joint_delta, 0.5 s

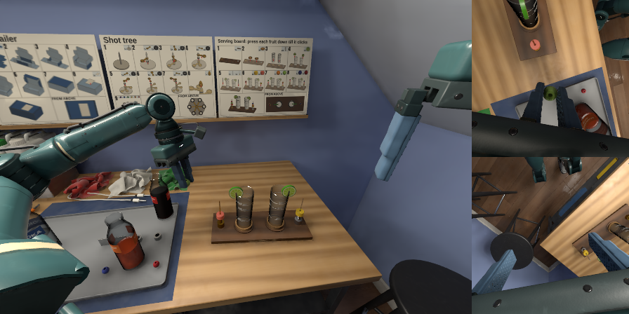R joints 120 29 -72 100 -55 115 -97, 337 -101 406, 0 0 -100, 0 100 0, 110. L joints 80 72 -63 104 103 -102 127, 413 342 215, -1 -22 -97, -100 -4 2, 20. Torso joints 437. Base. Head 26 29. Camera 111 39 512, 79 38 -48, 43 -90 0

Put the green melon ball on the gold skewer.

L459358473430448550413490
